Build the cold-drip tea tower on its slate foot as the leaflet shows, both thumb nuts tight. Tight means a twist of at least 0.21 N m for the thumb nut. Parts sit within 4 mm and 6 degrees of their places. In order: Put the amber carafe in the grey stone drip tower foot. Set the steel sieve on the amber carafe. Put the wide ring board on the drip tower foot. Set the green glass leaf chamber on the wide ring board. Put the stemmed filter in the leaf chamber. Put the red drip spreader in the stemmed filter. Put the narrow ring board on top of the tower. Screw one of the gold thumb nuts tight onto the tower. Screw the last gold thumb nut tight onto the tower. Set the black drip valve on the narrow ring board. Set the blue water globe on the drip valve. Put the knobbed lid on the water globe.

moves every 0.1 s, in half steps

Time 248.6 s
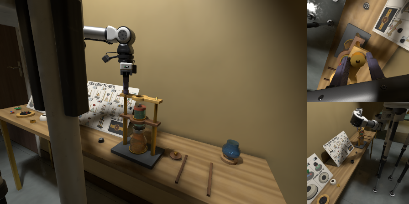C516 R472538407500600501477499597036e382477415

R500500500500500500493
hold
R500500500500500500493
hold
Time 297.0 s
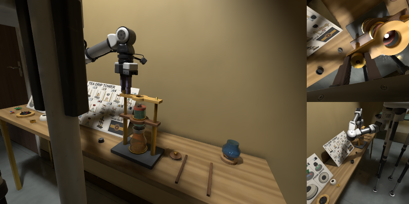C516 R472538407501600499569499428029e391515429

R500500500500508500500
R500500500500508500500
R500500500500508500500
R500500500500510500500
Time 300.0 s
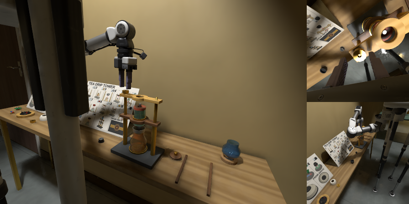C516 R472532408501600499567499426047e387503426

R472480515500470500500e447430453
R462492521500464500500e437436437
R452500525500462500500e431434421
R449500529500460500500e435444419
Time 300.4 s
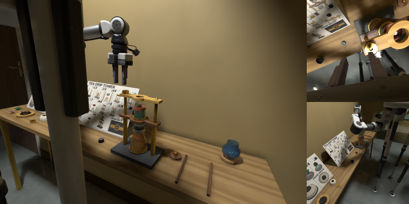C516 R464529412500600500583500444044e375489414

R447498529500458500500
R447502529500460500500
R447502529500460500504
R445502529500460500500e463500449
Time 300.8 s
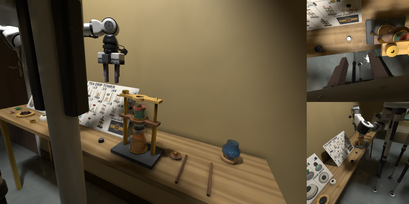C516 R453529418501600500596499471044e365486401

R445500531500460500500
R443502531500460502500
R441504529500460502500
R439506529502460500500
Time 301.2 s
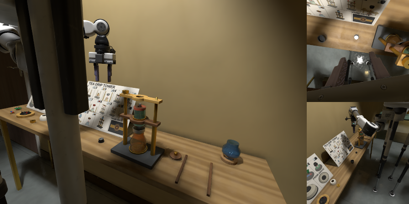C516 R441529424500600500600500499048e358486391

R437508529502460500500
R433510529500460500503
R431512529500460502500
R434512527500460502500e483500452
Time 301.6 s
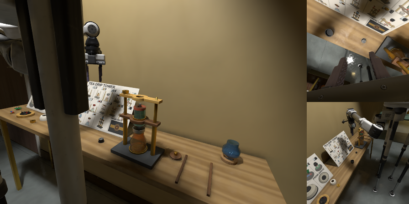C516 R427531430500600500596500528048e353489380

R440512523500460500500
R442512521500460500503
R440514523500460500495
R436518523500460502500
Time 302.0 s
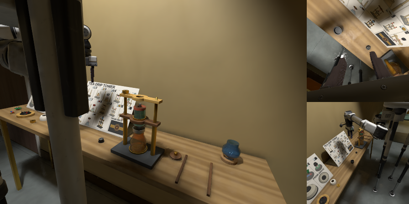C516 R414534435500600500584500554051e350489372

R434520523500460500500
R432522521502460500505
R430522521502460500500
R428524523500460502500
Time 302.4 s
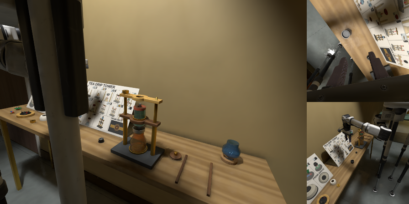C516 R400538439500600500565499576046e348492365

R428524523500460502500
R428526523500460502500
R428524521500460500500
R428524521500460500500
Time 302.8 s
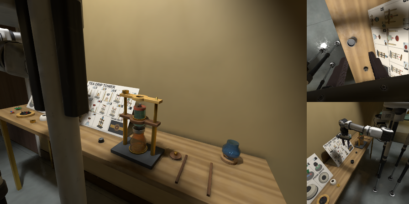C516 R385544444500600500540500591046e347493362

R426524523500460500500
R426524523502460502500
R428524523502460502500
R428524521500460500500
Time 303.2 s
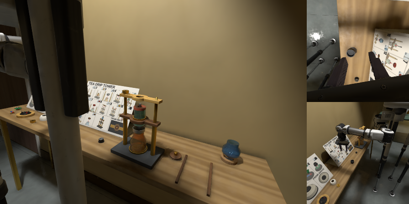C516 R370549448500600500513500599046e347495361

R428524521500460500500
R432524519500460502500
R436524517500460502500
R440522515500460500500
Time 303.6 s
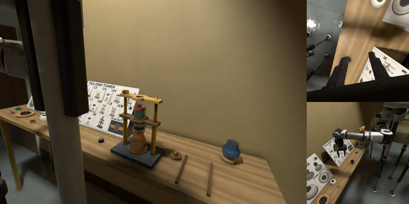C516 R356554452500600500484500599046e347498362

R440524517502460500500
R428532519502460502500
R416540522500460502500
R416542520500460500500
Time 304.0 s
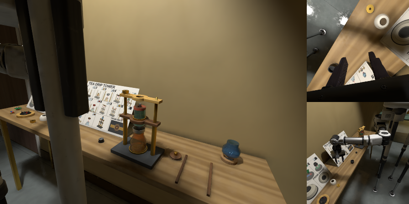C516 R341560456500600500456500590046e347501366

R422544517500460500500
R426544515500460502500
R428542515500460502500
R432542515502460502500
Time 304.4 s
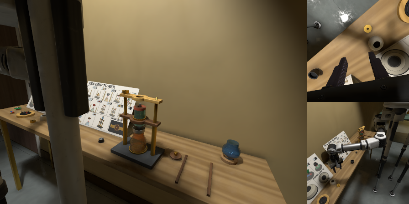C516 R325569459500600499432501574046e348506372

R436544513502460502500
R448552511500468502500
R460560509500476500500
R478568506502484500500
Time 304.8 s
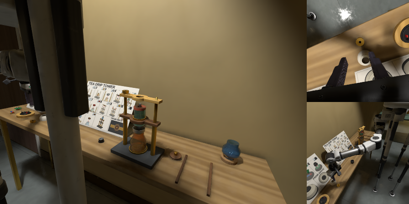C516 R314580461500600499417500555046e350512379

R490570502502488502500
R498562502500492502500
R500548500
R502534502500498500500
